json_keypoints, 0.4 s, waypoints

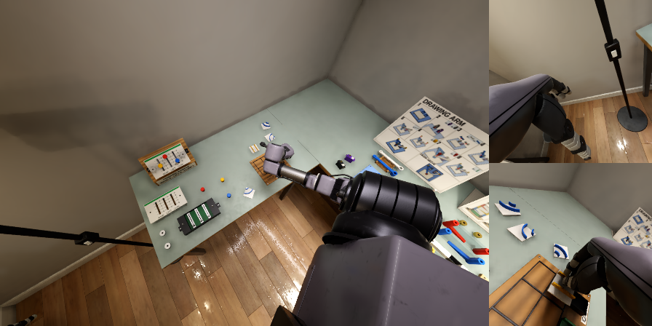R 273 -579 51, 3 -6 -100, -32 -95 5, 0, tips 15 40 124, 21 55 125, 5 54 125, -12 42 56, -28 39 51. L 593 425 213, 0 0 -100, -100 0 0, 96, tips 15 12 123, 26 -105 124, 5 -106 125, -16 -106 122, -40 -102 103. Base. Camera 193 -55 882, 24 -40 -88, -86 -52 0
{"right": {"points": [270.0, -571.9, 171.0, 276.2, -570.0, 50.8, 269.8, -588.9, 51.8], "thumb": [15.0, 40.5, 124.2], "index": [21.1, 55.0, 125.2], "middle": [5.0, 54.3, 125.0], "ring": [-11.7, 41.8, 55.9], "little": [-27.6, 39.4, 51.4]}, "left": {"points": [592.6, 424.9, 333.0, 534.7, 424.8, 213.0, 650.7, 424.9, 213.0], "thumb": [15.0, 12.0, 123.1], "index": [25.9, -105.4, 124.4], "middle": [5.0, -106.2, 125.3], "ring": [-16.1, -106.4, 121.7], "little": [-39.7, -102.0, 103.2]}, "base": [0.0, 0.0, 0.000]}

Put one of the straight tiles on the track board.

{"right": {"points": [268.3, -572.8, 158.4, 273.9, -570.3, 38.1, 266.5, -588.9, 39.1], "thumb": [15.7, 47.5, 121.9], "index": [21.1, 51.8, 123.9], "middle": [5.0, 51.2, 123.7], "ring": [-11.5, 41.8, 55.8], "little": [-27.3, 39.5, 51.3]}, "left": {"points": [592.5, 424.7, 332.8, 534.5, 424.6, 212.8, 650.5, 424.7, 212.8]}, "base": [0.0, 0.1, 0.000]}
